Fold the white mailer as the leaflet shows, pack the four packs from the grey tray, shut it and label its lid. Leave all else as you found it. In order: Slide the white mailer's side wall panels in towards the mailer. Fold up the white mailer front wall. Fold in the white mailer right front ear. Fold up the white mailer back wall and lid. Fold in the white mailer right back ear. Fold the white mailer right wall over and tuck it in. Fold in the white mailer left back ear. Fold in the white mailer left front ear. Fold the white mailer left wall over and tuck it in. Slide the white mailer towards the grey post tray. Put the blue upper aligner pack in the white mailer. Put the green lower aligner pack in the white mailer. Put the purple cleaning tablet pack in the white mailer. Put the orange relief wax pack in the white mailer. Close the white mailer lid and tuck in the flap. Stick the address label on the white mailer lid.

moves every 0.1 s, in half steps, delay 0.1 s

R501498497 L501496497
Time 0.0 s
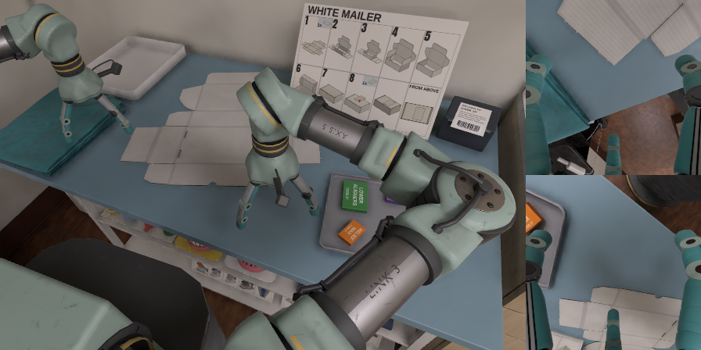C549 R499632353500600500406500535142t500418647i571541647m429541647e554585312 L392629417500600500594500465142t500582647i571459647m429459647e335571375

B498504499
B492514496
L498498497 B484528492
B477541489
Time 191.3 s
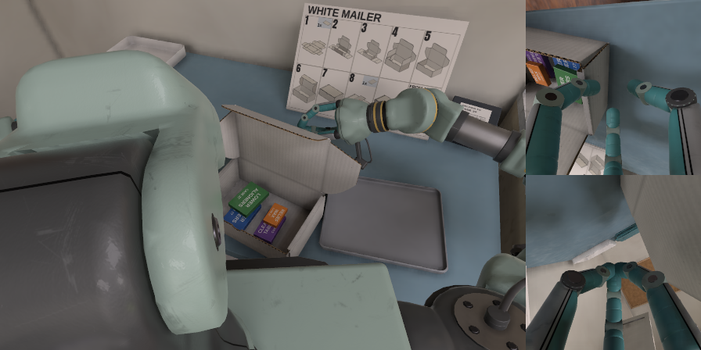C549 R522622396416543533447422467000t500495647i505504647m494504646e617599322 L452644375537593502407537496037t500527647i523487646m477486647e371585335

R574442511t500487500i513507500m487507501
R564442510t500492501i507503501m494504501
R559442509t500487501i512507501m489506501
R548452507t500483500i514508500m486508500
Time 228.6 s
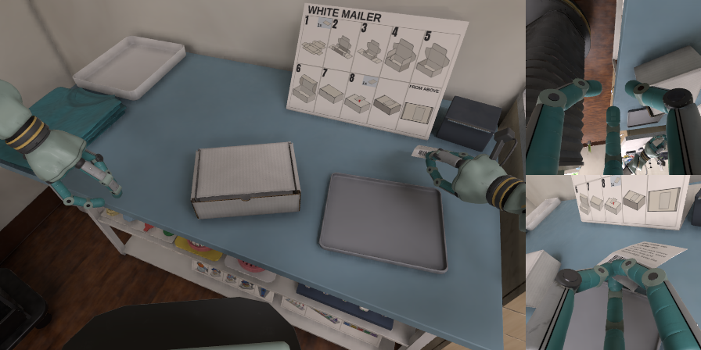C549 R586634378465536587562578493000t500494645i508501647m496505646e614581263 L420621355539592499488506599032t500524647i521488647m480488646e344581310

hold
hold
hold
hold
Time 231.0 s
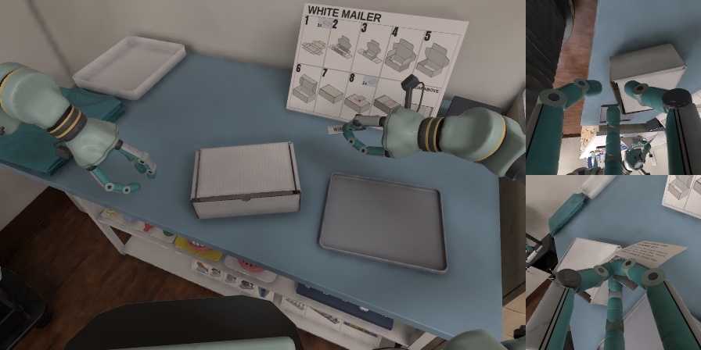C549 R537615384429541558556582512000t500494645i508501647m496505646e610591285 L434622366545589505466512593031t500523647i521488647m480488646e352585319

R374498480505488508500 L582502559495464489500
R377506473507490510500 L583502560495464489500
R378512468508492512500 L582502559494462487500
R379514465509494513500e470540546 L580504560494462487500
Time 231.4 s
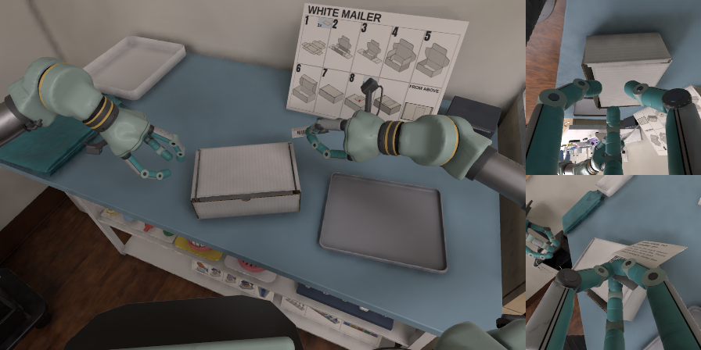C549 R518615382424536554552583518000t500494645i508501647m496505646e606594293 L447622376549587511450517585031t500523647i521488647m480488646e362588327

R382520465506494513500 L579504558494462487500
R385524468506496513500 L580504560495464489500
R394530474 L582502559495464489500
R405536479504498507500 L581500557495464489500
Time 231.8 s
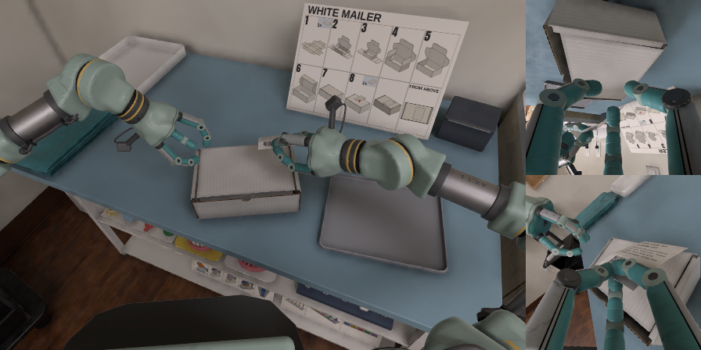C549 R500619377420529553546586522000t500494645i508501647m496506646e602600299 L459623385551584518435524573031t500523647i521488647m480488646e373591333

R429530487 L565500544496470491500
R457520492 L539498527
R480508494 L517498511
hold
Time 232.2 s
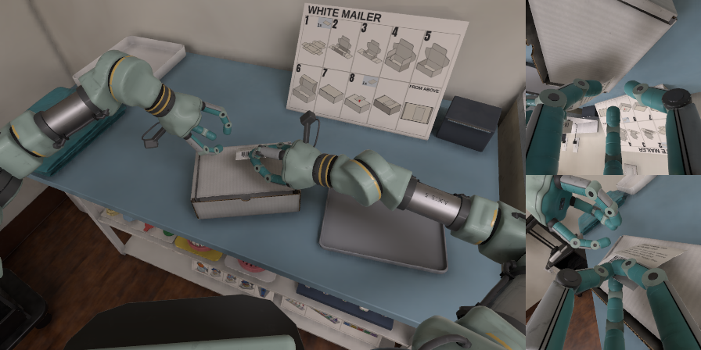C549 R490623375419527552544587524000t500494645i508501647m496506646e595611305 L469624393552582524426529561031t500523647i521488647m480488646e384592338

hold
hold
R497514499
R498532501 L503500498
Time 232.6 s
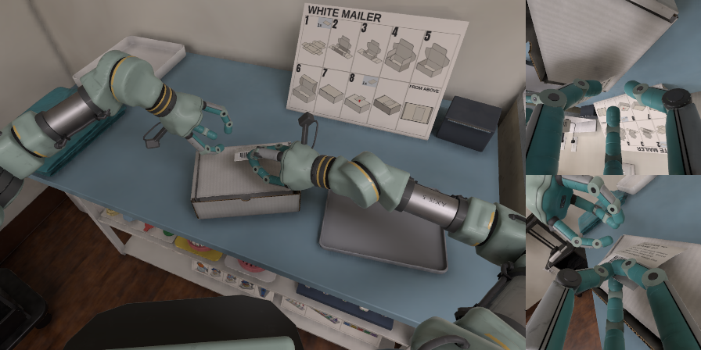C549 R490624375419527553544587524000t500494645i508501647m496506646e595612305 L469624393552582524426529561031t500523647i521488647m480488646e384592338

R499544498 L526510500
R498544494 L552522502
R498542489 L573532502
R500538488 L583538503
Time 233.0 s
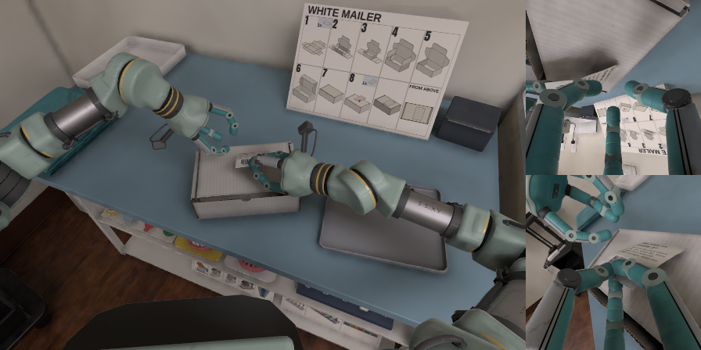C549 R490631375419527552544587524000t500494645i508501647m496506646e595615303 L475626393552582524426529561031t500523647i521488647m480488646e389594339

R499526491 L578544502
L567548499
L547548495
L526544495
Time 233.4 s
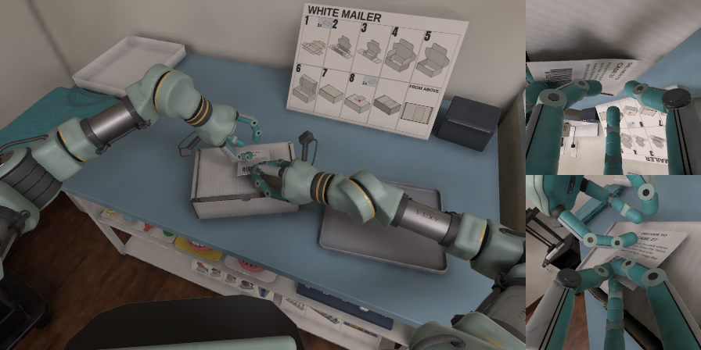C549 R490634374419527552544587524000t500494645i508501647m496506646e594617302 L486633394552582524426529561031t500523647i521488647m480488646e396597341

L513536494
L504532495
L501522497
Rt500515491i477489484m519485485
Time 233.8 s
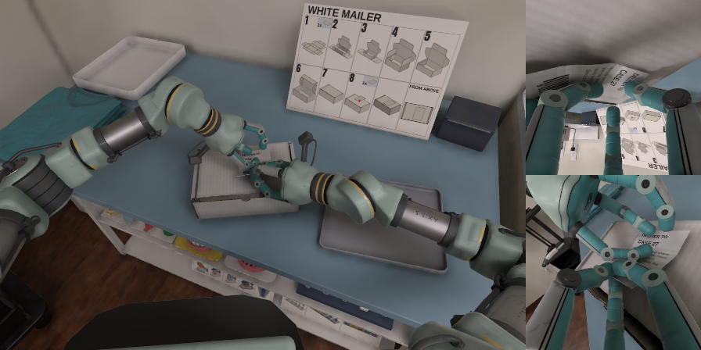C549 R490635374419527552544587523000t500494645i507502647m496506646e594617302 L488638393552582524426529561028t500522646i517488646m480488646e399601340

R498496497t500517489i475488481m521483482 Li504500501
Rt500519488i473487479m523482480 Li505501501
Lt500502501i506501502
Li507501502
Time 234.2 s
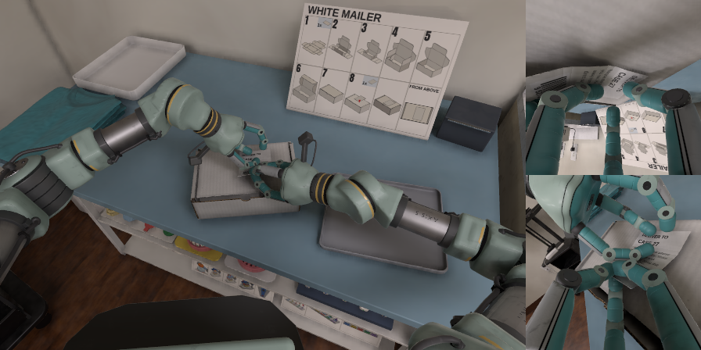C549 R490635374419527552544587523000t500494645i507502647m496506646e594617302 L488638394552582524426528561028t500521646i516488645m480488646e400601340

Lt500503501i508502502
Rt500518488
Rt500514492i479490485m518486486 Lt500504501i509502502
Rt500505498i492496496m507495496 L499510496t500504502i510502502
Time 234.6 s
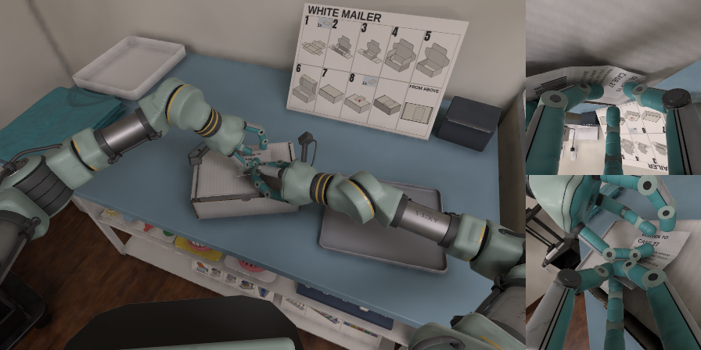C549 R490635374419527552544587523000t500494645i507502647m496506646e594617302 L488638394552582524426528561028t500522646i517488646m480488646e400601340

Rt500499500i501500500m499500500 Li510502503
Rt500498500i502501500m498501500 Li511501503
Rt500497499i502501499m498501499 Lt500505502
Rt500496500i502502499m498500499 Li510500502
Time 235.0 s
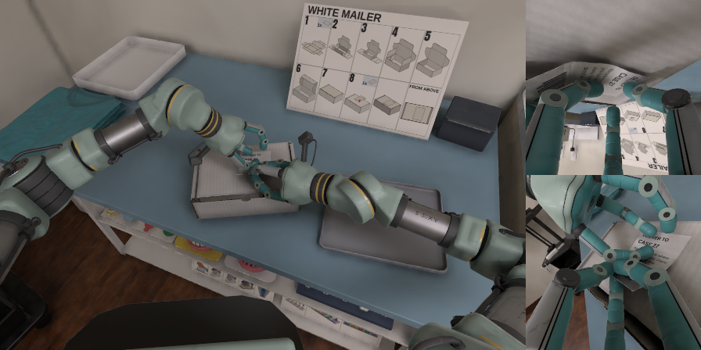C549 R490634374419527553544587524004t500492646i510503647m493509648e594617302 L488638393552582525426528561029t500521646i519489646m480488646e400601340

Rt500492501i506505500m492501499
Rt500493501m492500499 Lt500506503
Ri504504500m492499499
Rt500498500m494497499 Lt500507503
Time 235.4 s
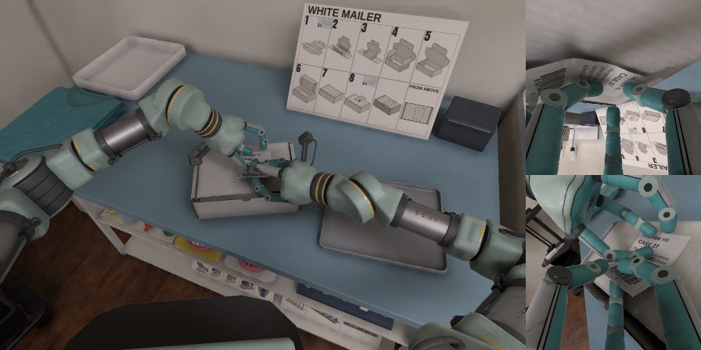C549 R490634374419527553544587524018t500484646i515507647m486513647e594617302 L488638393552582525426528561029t500521646i520489646m480488646e400601340

R498496494499500498500m496495499 Li509499502
R508492483500498493500t500499500m496494499
R517486472500494486500t500499500 Lt500508502
R529480467502486474500m497494499 Lt500508503
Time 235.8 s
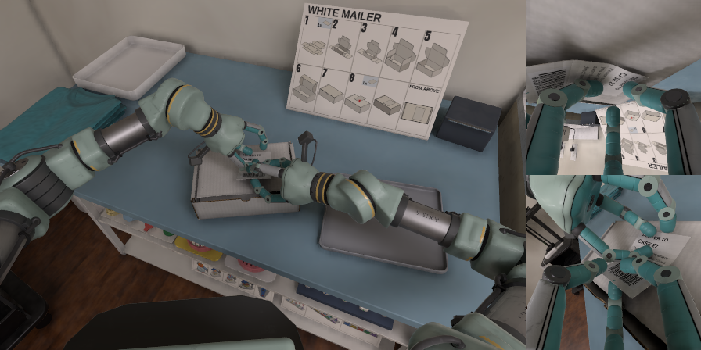C549 R490634374420528552546586524022t500483646i515509647m483513647e595617302 L488638393552582525426528561029t500521646i520489646m480488646e400601340

R538478470504480462500t500499500m499493499e532392512 Lt500509503
R541480483504476452500m500493499e524384522 Li507501502
R541482497503472446500m500494499e510400529 Lt500508502
R540486510503472443500m501495499e495416537 Li504503502
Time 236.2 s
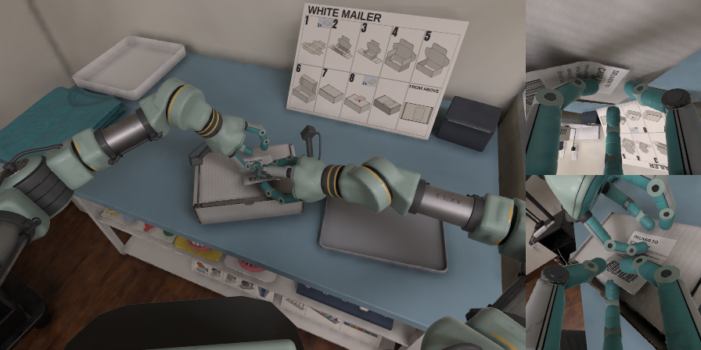C549 R496632370422542546558575531022t500482646i515509647m481508647e599604303 L489638393552582524427529562033t500523647i523486647m480488646e400601340

R540488521503470443500m502497499e486432540 Lt500508502i504504501
R540496539505470442500
R541504555504472445500 Li504505501
R532516553504478455500
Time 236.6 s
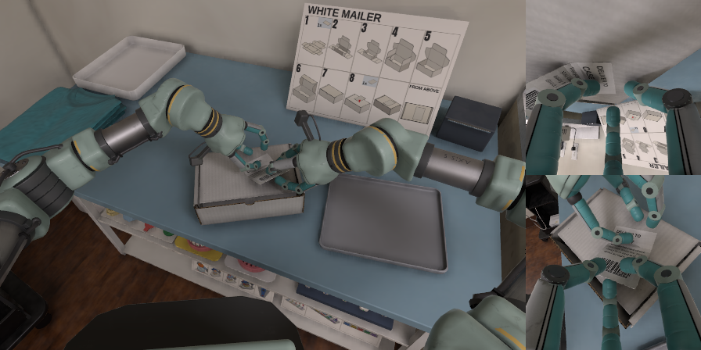C549 R503632375433566535574552544020t500482646i515509647m482504646e597591310 L489638393552582524427529562032t500523646i522487647m480488646e400601340

R523526542501484468500m502501500 Li504504501
R511532524
R505534511m503505501 Li504502501
R501526504m502508501
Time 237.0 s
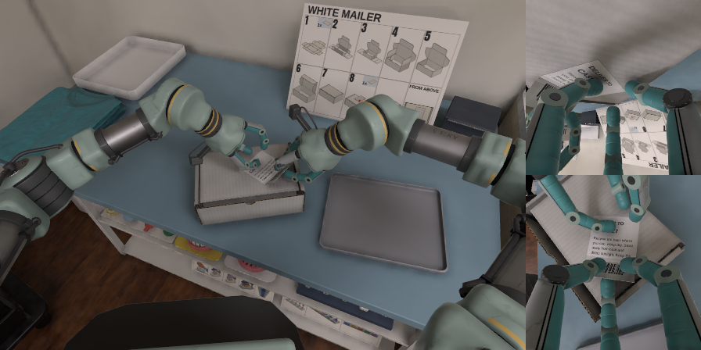C549 R506636379440574530576542549019t500482646i515509647m483501645e594589314 L489638394552582525427528562031t500524647i521490647m480488646e400601340

R498518501502500499500m501506501 Li504501501
Rm498505501
Rm497506502 Li504500501
Rm496508503 Lt500506502
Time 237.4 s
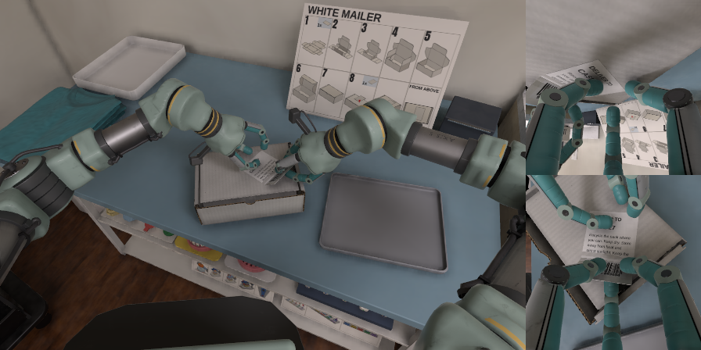C549 R507638380441574531577541549017t500482646i515509647m488504644e594590315 L489638393552581525427528562031t500524647i521490647m480488646e400601340

Rm495509503
Rm494510504
Rm494511504 Li503499500
R497504499498498501500m493512504
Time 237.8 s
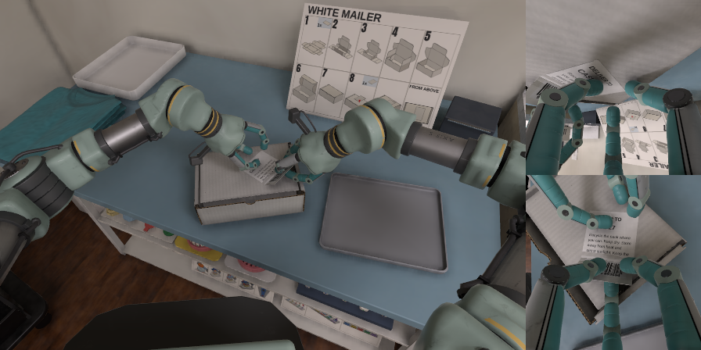C549 R507638380441575531577541549017t500482646i515509647m487505645e593590315 L489638393552581525427528562031t500524647i521490647m480488646e400601340

R498500501486494507500 Lt500505502
R497496502471488514500m493513503
R496494505458484520500m492512503 Li502499501
R496492505452482525500m492512503
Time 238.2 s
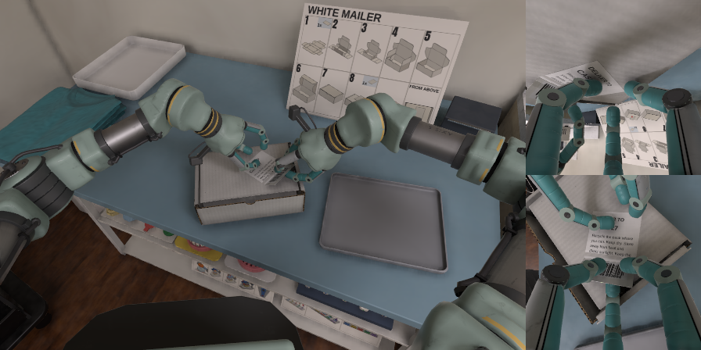C549 R506638380438575522574548548019t500482646i515509647m486508646e592590316 L489638394552581525427528562031t500523646i521489646m480488646e400601340

R495494503450480526500
R494496502450480526500
R491500501450480526500m494506502 Li501500501
R491504501448480527500t500503500i498499500m500498501
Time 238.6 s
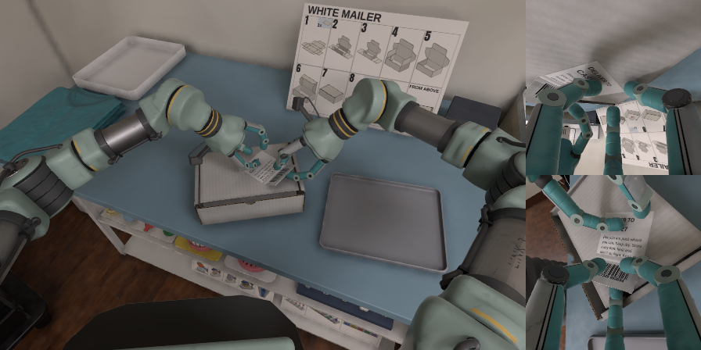C549 R505637380427568493561570538023t500482646i515509647m482515648e585592324 L489638394552582525427528562031t500523646i521488647m480488646e400601340

R489506502448480527500t500505498i493496497m507492496
R489506502452482525500t500511495i486492492m517487490
R492502498464488519500t500515492i480488487m523484485
R497502495t500516491i480489486m521487485
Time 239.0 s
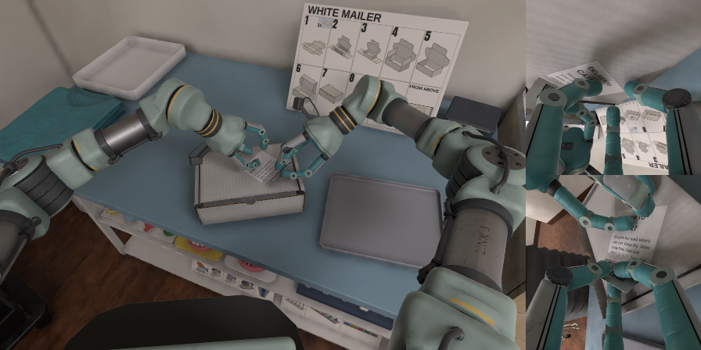C549 R504638380420553470548585523000t500492642i506502642m493505642e574596332 L488638394552582525427528562031t500523646i521488647m480488646e400601340

R502502489t500512493i483492488m517490488 Li501500501
R505504485t500512493i482492488
R507504486
Rm515489489 L497508495
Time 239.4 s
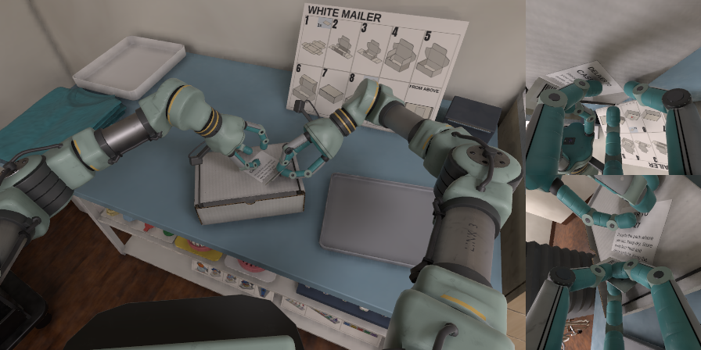C549 R505638379420550468546587520000t500492642i507501642m495505641e574597332 L488638394552582525427528562030t500523646i520488647m480488646e400601340

L495492492i501500500
Rt500512493 L487474487
Rm515488488 L468470473
Rt500513493 L449470459t500503501i500500499
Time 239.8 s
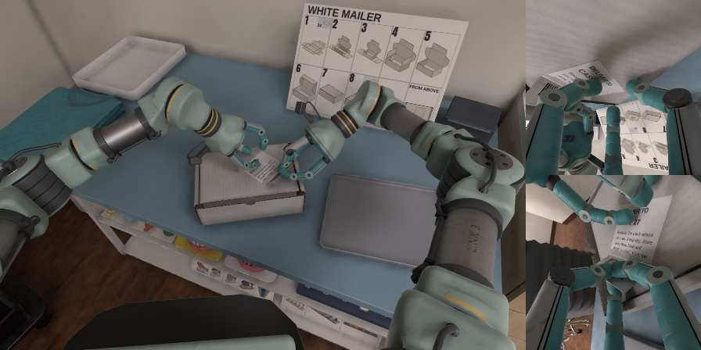C549 R505639379420550467545587520000t500492643i507500642m496505642e575597331 L488637393552582524426528561034t500527648i521488647m480488646e399601340

L432480444t500497499
Ri481493487 L426490438t500495498
Ri480493487 L431504442i499500500
Rt500514492 L444516451
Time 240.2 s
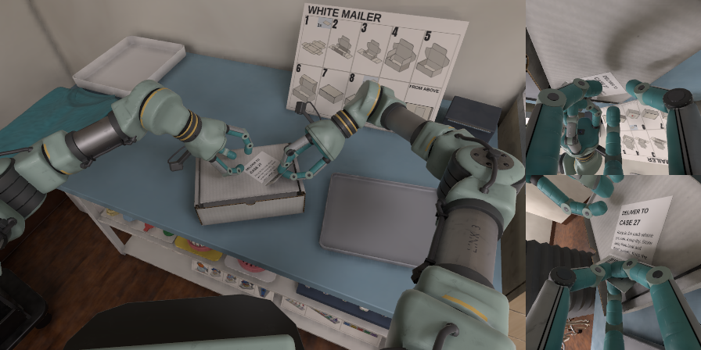C549 R505639378420550468546587520000t500492643i507500642m496504642e575597331 L478634385552582525426528561032t500525647i521488646m480488646e389600338

L463528465
Rm516489488 L480534480
L491528489
L497516495
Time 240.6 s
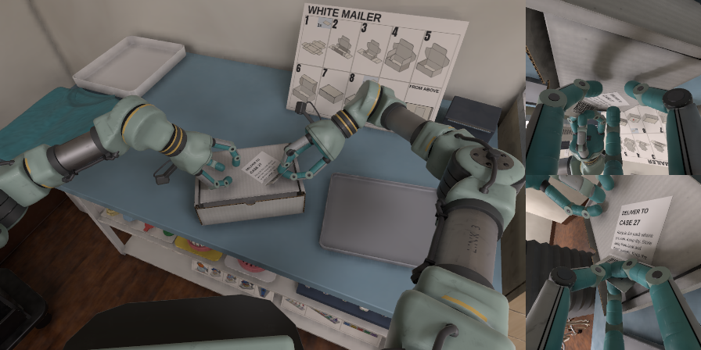C549 R505639378420550468546587520000t500492643i507500642m496504642e575597331 L473639380552582525426528561030t500522646i520488646m480488646e380604334

Rm516488487
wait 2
R496496498 Lt500503502
R494492499
R491490501
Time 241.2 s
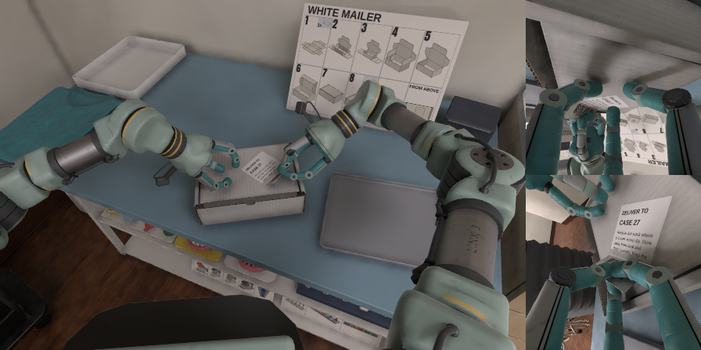C549 R505639378420550468546587520000t500492643i507500642m496504642e575597331 L472639381552582525426528562029t500521646i520488646m480488646e380604334

R489486502 Lt500504502
R489484502
R489482502 Lt500505502
R489482502
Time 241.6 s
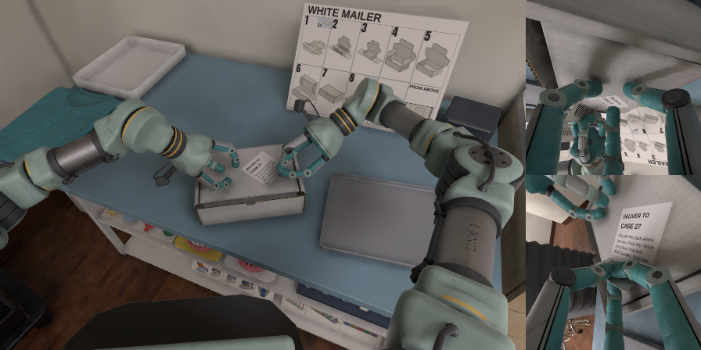C549 R504637379420550468546587520000t500492643i506500642m496504642e574596332 L472639381552582525426528562029t500521646i520488646m480488646e380604334

R489484502 L499508496t500505502
R489484502 Lt500505502
R491484504 Lt500506502
R492482503
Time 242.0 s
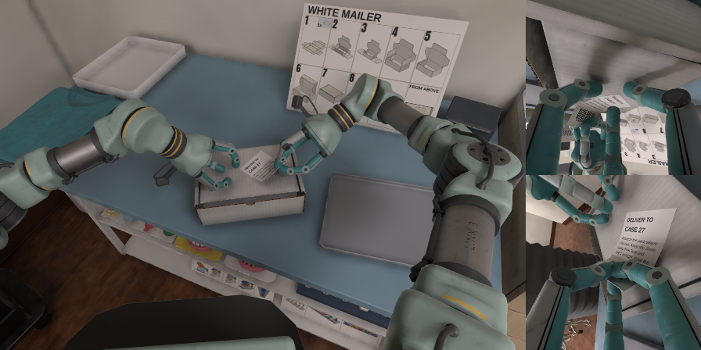C549 R503635380420550467546587520000t500492643i506500642m495504642e573596333 L472639380552582525426528562029t500522646i520488646m480488646e380604334

R494484502 Lt500506503
Lt500507503
hold
hold
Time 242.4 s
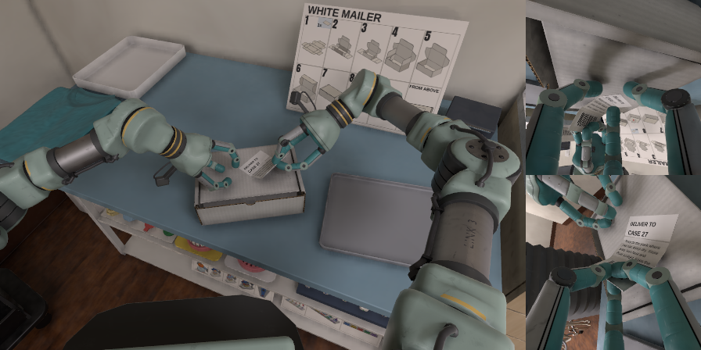C549 R502633381420550468546587520000t500492643i506500642m495504642e572595333 L472639380552582525426528562030t500522646i520488646m480488646e380604334

hold
R494480499513504513500 L493488497
R492464498526510528500 L487468499497498499500t500508502
R488454496537520538500 L483450507497496499500t500508502
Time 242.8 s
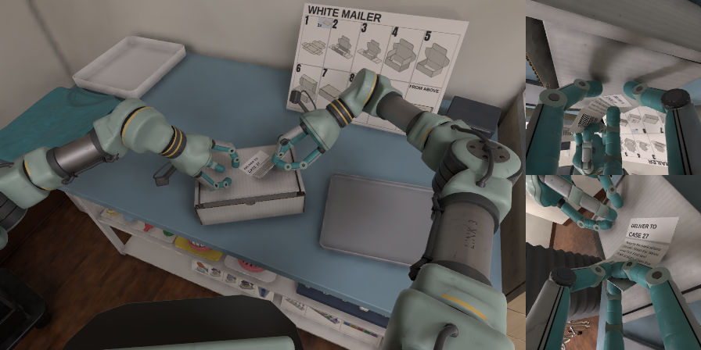C549 R502631381417548471542588524000t500492643i506500642m495504642e575596332 L472638380552582524426528561032t500526648i520488646m480488646e380603334

R486452493540530539500 L480438518499494498500t500503500
R480462487535544527500 L480436525500492500500t500496499
R475472483526556518500 L482442531500492500500t500494498
R471482481517564511500e569514423 L487458523
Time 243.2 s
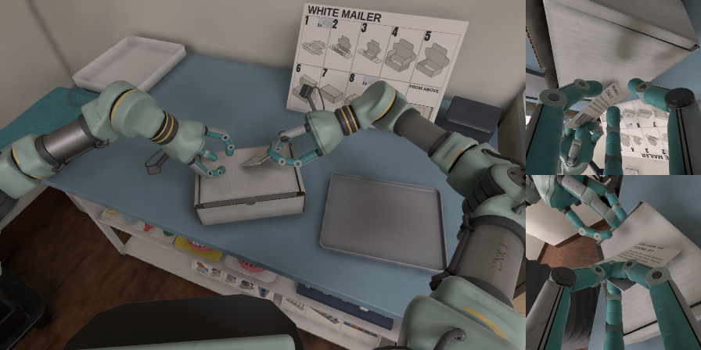C549 R499626381408537492533588534000t500492643i506500642m495504642e583600324 L469630383551582526425529559033t500527648i520488646m480488646e379599335

R468488480512566507500e560498432
R471492481508562504500 L496488505
R472496483506554506500
R476496485506548506500
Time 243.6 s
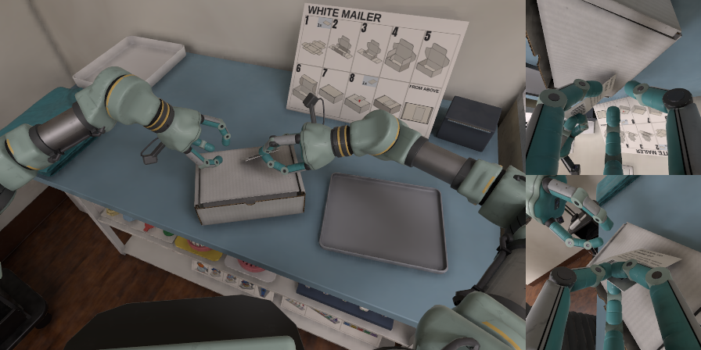C549 R495625379409534525541587527000t500492643i506500642m495504642e594601312 L468626386551582526423529558031t500524646i520488646m480488646e379595336

R480502487503538505500
R483508485502526503500e503436512
R482512480499514506500e492426524
R491520482497512502500
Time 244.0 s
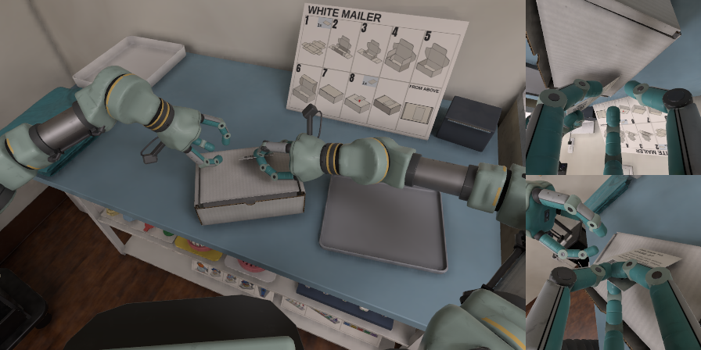C549 R493626378416532543544588520000t500492643i506500642m496504642e597593310 L468626386551582527423529558031t500524646i520488646m480488646e380595336

R498530482487510499500
R503540483477508494500
R503544483465504494500
R500542486455500494500 L498498497
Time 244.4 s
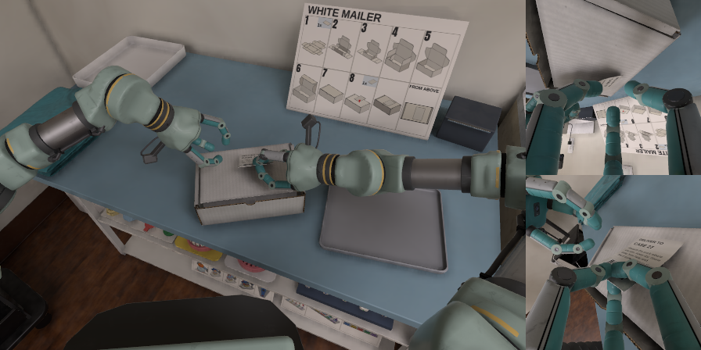C549 R492632376417536543544589510000t500492643i506500642m495504642e594581315 L468626386551582527423529558031t500524646i520488646m480488646e380595336

R499540491449500495500
R498534494449500495500
R497522495462500496500
hold
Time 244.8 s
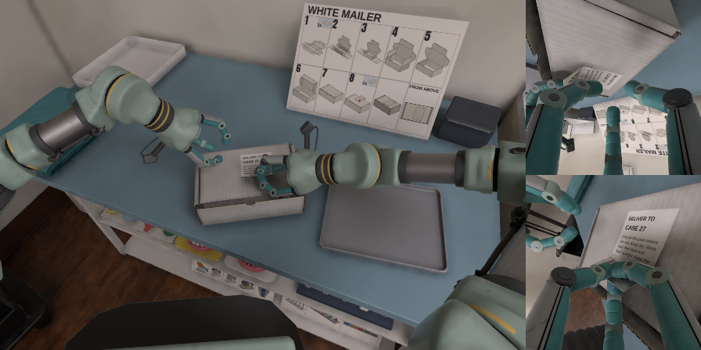C549 R492638375418548533546588487000t500492643i506500642m496504642e593582317 L468626386551582526423529558031t500524646i520488646m480488646e379595336

hold
R498500497
Ri480492486
hold
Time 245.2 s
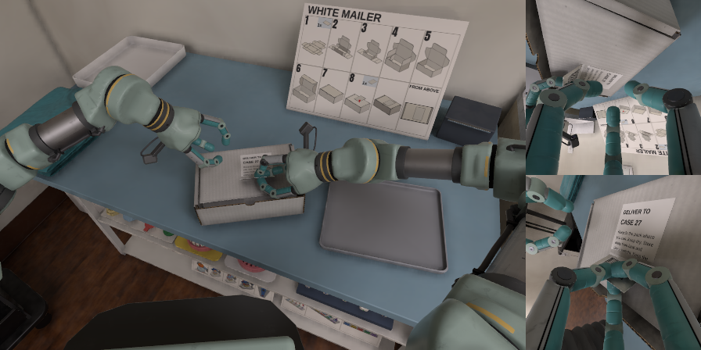C549 R492638374419549531547587484000t500492643i506500642m496504642e592582317 L468626386551582527423529558031t500524646i520488646m480488646e379595336

hold
R497500499 L526506502501514497500
R497500502499498498500 L555514507503530493500
R493500504 L581522511503544493500
R493500504500496500500 L591526512504548492500
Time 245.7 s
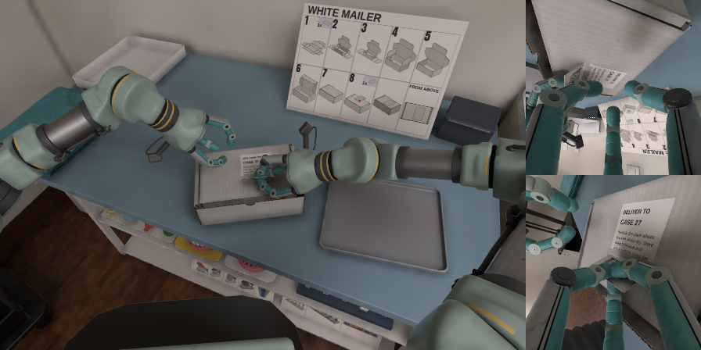C549 R492638375419550530547587484000t500492644i506500642m496504642e592582317 L474628387555581521431530566031t500524646i520488646m480488646e384597337

R493500504t500515491 L586534511503542493500
L573540509503530493500
L552542506502518496500
Rm517489487 L533542502
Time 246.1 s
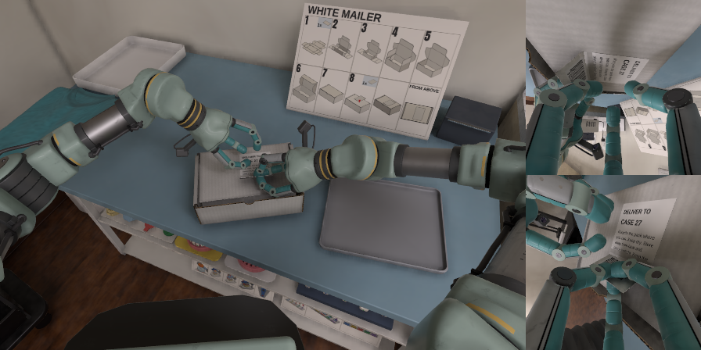C549 R492639375418549529547587485000t500492644i506499642m496504642e592584318 L486633388560579511445531578031t500524646i520488646m480488646e394599340

L514538500
L505534497
L501522497
Rt500511494i485494491m513491491
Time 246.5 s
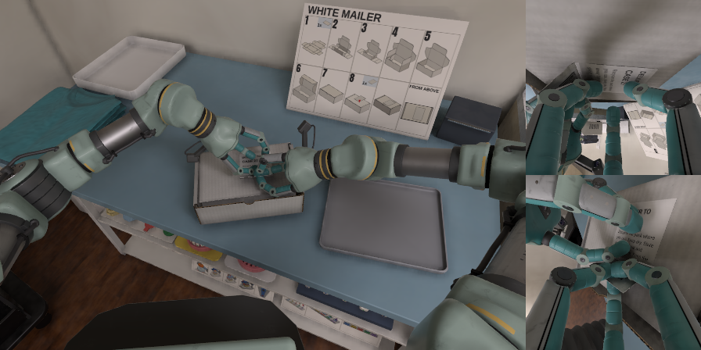C549 R492638375418549529547587485000t500492644i506499642m496504642e592584318 L489639389561578511447530579029t500521645i520488646m480488646e398603340

R496498498t500504498i494498497m505497497 L499512496
Rt500499500i501500500m499500500 Lt500503502
R494496499t500498500i502501500m498501500 Li501500500
R494492499t500498500i502502500m497501500
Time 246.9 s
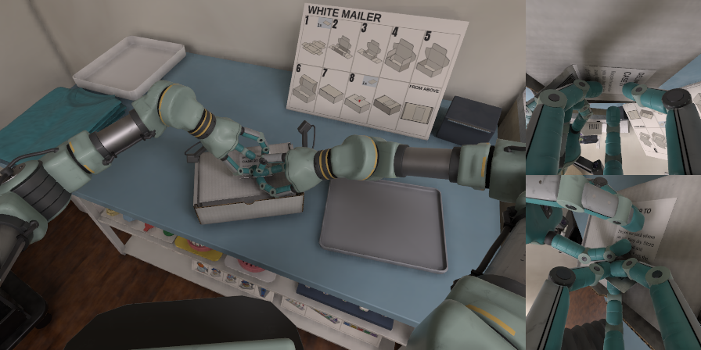C549 R492638375418549529547587485001t500489644i508500643m495505642e592584318 L489639389561578512447530580029t500521645i519488646m480488646e398603340

R497486499t500497500i503502500m496502501 Lt500505503i501501501
R496480498t500487501i514511502m484507503 Lt500506503i502501501
R498478497t500484502i516513503m477510504 Lt500507503
R497476495m476509503 Lt500507503
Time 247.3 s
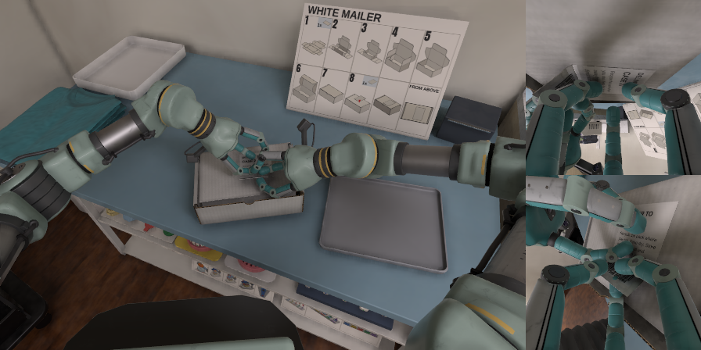C549 R492637376418550529547587485027t500477646i519509645m486515644e592582318 L489639389561578511447530579028t500519645i519488646m480488646e398603340

Rt500494501i506506502m479506502 Lt500509504
Rt500497500m483503501 Lt500510504i503502501
Ri501501501m487500501 Lt500512504
Rt500499500i501501500m488495501 Li504502501
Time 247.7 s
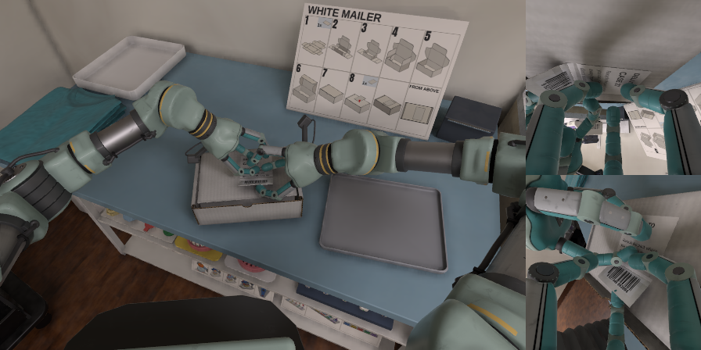C549 R492635376418549529547587485047t500471646i525514647m472524646e592581317 L489639388561578511447530579027t500518645i519488646m480488646e398603340

Rm490493501 Lt500513504
Rm493493501 Lt500514505i504502501
Rm493492501 Lt500515505
Rm494491501 Lt500516505i505502501
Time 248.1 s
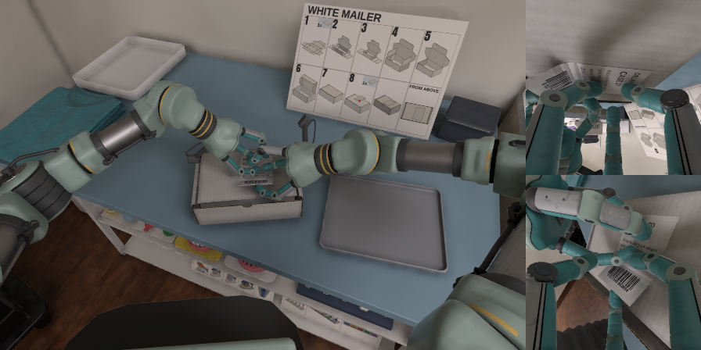C549 R492635375418549529547587485048t500470646i526515646m471521646e592581317 L489639388561578511447530579027t500519645i519488646m480488646e398603340

R495496496m495491501
Rm506499500 L495516503t500516504
Rm509502499 L496520505t500517504
hold
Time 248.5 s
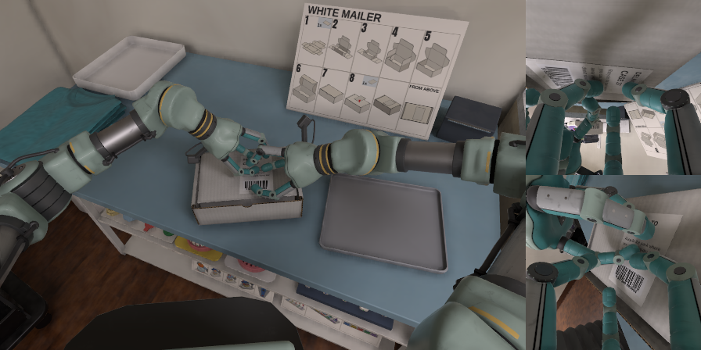C549 R492635375418549529547587485047t500470646i526515646m468513647e592581317 L490639388561578511448530580028t500520646i520489646m480488646e398603340

Lt500518504
R498496494 Lt500518505
R501494487m501500500 Lt500519505i505500502
R502492482
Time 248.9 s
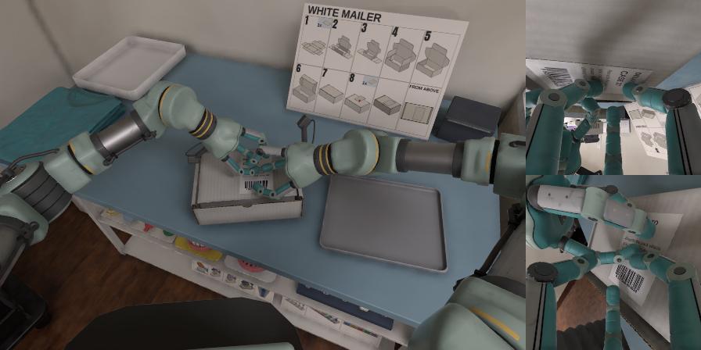C549 R491635375418549529547587485044t500470646i526515646m473515646e592581318 L490639388561578511448530580028t500521645i520489646m480488646e398603340

R506492480
hold
Lt500520505
R499498496
